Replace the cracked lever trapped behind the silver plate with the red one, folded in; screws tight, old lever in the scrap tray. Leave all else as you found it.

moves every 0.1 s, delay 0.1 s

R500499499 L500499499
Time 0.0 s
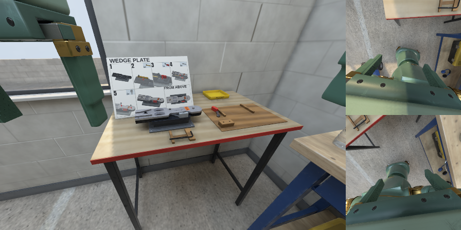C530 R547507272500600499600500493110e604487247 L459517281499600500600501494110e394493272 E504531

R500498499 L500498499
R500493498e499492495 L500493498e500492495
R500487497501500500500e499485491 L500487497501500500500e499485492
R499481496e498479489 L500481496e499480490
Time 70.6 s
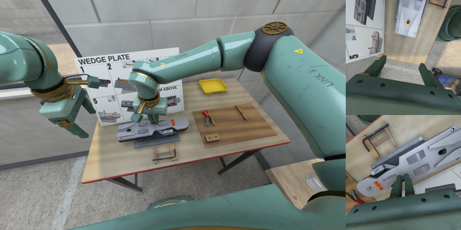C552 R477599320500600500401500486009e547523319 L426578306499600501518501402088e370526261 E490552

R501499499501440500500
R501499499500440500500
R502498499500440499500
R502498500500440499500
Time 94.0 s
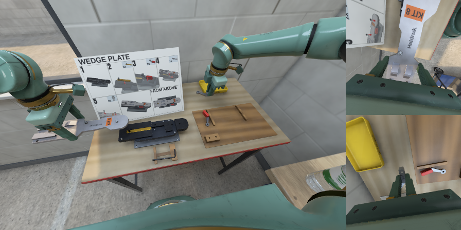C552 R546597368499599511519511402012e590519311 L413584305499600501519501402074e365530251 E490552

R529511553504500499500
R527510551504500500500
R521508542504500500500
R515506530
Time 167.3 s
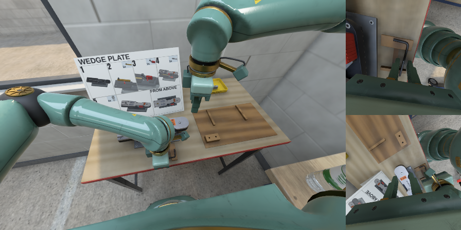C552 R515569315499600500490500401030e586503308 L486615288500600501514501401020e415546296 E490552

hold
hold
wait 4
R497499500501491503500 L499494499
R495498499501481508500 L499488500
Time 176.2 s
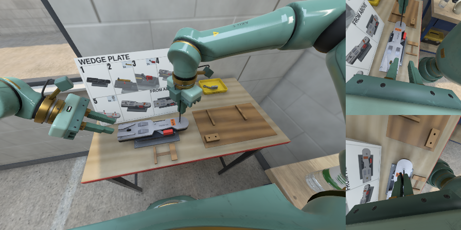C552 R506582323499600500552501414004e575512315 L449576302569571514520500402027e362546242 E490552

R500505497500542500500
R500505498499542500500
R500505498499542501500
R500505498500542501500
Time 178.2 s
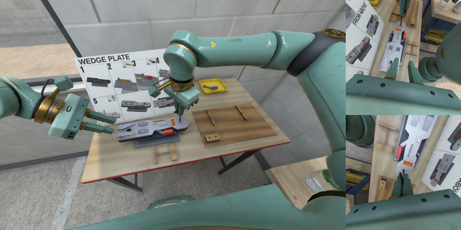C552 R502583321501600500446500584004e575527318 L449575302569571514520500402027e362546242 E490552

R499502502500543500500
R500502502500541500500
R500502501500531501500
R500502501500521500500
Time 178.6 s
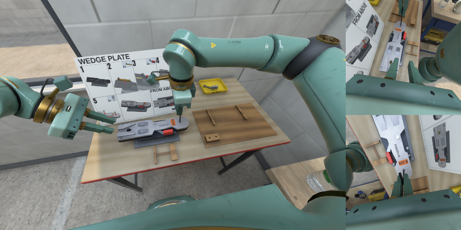C552 R502583322501600500497500600005e574530318 L449575302569571514520500402027e362546242 E490552

R500500500500494500500
hold
hold
hold
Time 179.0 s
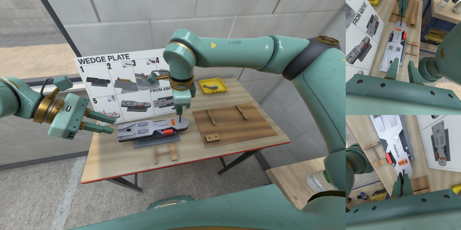C552 R502583322501600500492500600004e574530318 L449575302569571514520500402027e362546242 E490552

hold
R501499500
R501497500
R501494500
R500492500500499499500
R499491499500493499500
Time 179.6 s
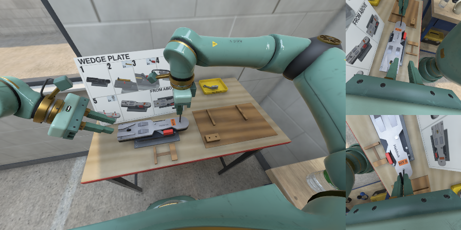C552 R502581322501600500492500600004e574528318 L449575302569571514520500402027e362546241 E490552

R497491499500484500500
R495493499500469500500
R493496500500456500500
R491498500500449500500
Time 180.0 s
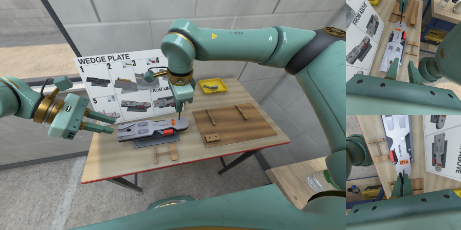C552 R500578322502600500458500591004e572524318 L449575302569571514520500402027e362546241 E490552

R491499499499447500500
R491498499499447500500
R491498500500447501500
R492499500500447501500
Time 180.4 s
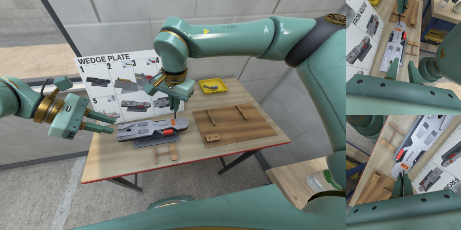C552 R496578321501600500406501534004e568519318 L449575302569571514520500402027e362546241 E490552

R492499499500447500500
R491499499500447500500
R490499500500447500500
R491499500500447500500
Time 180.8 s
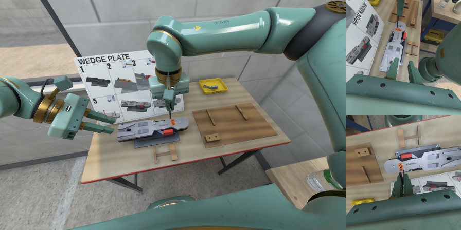C552 R493578321501600501410501456004e564515317 L449575302569571514520500402027e362546241 E490552

R492498500500447501500
R492499498500447500500
R491499499500447500500
R491498500499447500500
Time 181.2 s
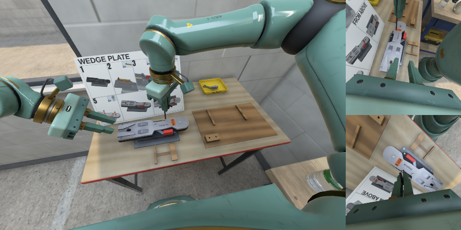C552 R489577321500600501469501405004e560512317 L449575302569571514520500402027e362546241 E490552

R491499500500447500500
R491499500500447500500
R491499499500447500500
R491499499500447500500
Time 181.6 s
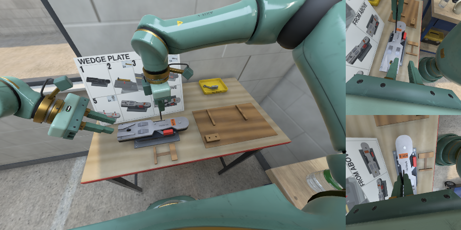C552 R486577321500600500547500411004e556510316 L449575302569571514520500402027e362546241 E490552

R491499499500447500500
R491498500499447500500
R491498500500447500500
R491499500500447500500
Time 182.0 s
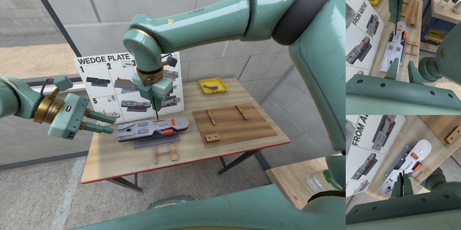C552 R482576322500600500596500472004e551508315 L449575302569571514520500402027e362546241 E490552

R491499499500448500500
R492500499500454500500
R494501499500463500500
R497503500500479500500
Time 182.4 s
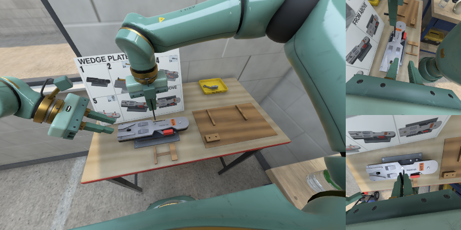C552 R478577322500600500591500542004e548507315 L449575302569571514520500402027e362546241 E490552

R499503500500492500500
R500502499
R501501499
hold
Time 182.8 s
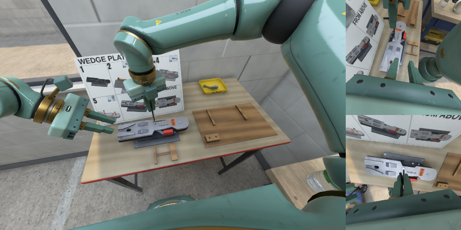C552 R477578322500600500584500554004e547508315 L449575302569571514520500402027e362546241 E490552

hold
hold
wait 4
R500504500
R499507500
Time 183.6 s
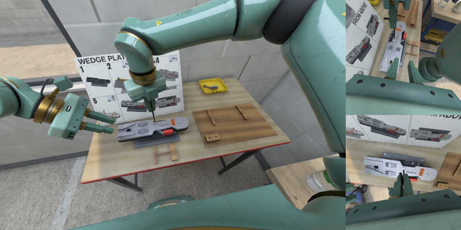C552 R477579322500600500584500554004e547508315 L449575302569571514520500402027e362546242 E490552

R499508499
R499506499500501500500
R500504499500505500500
R500503500500510500500
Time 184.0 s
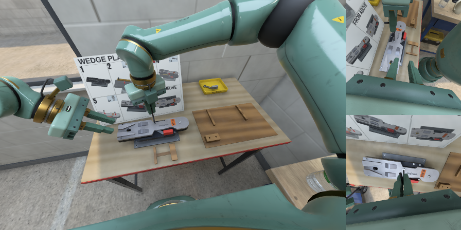C552 R477582322500600499586500551004e547510316 L449575302569571514520500402027e362546241 E490552

R501503500500516500500
R501503500501521500500
R502504500501526500500
R502505500500531500500
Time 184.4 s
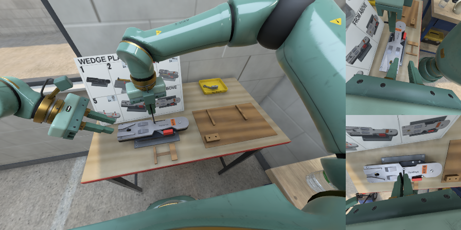C552 R477582322500600500597500523004e547510316 L449575302569571514520500402027e362546242 E490552

R502505500499536500500
R502506499500540500500
R502506499500542500500
R502506499500542500500
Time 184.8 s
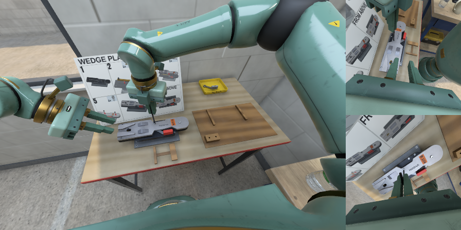C552 R478582322500600501594500466004e548511317 L449575302569571514520500402027e362546242 E490552

R502506499499542501500
R502506498500542501500
R501506498500541500500e502511503
R501506498500541500500
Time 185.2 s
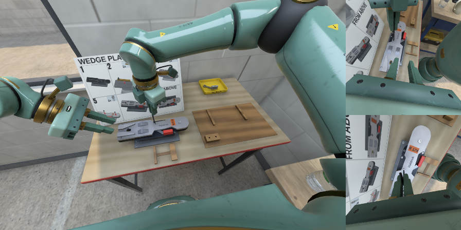C552 R479582321500600501556500417004e549514317 L449575302569571514520500402027e362546242 E490552

R500506498500542500500
R500506499500542501500
R500506499500542501500
R500506499500542501500
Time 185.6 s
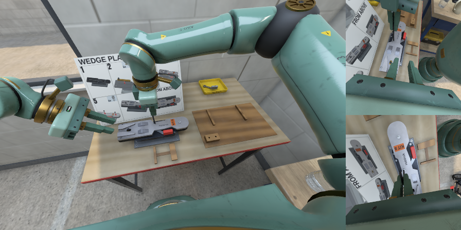C552 R479582320500600501497501400004e549516318 L449575302569571514520500402027e362546242 E490552

R499506499500542501500
R499506499500542500500
R499506498500541500500
R499505498500541501500
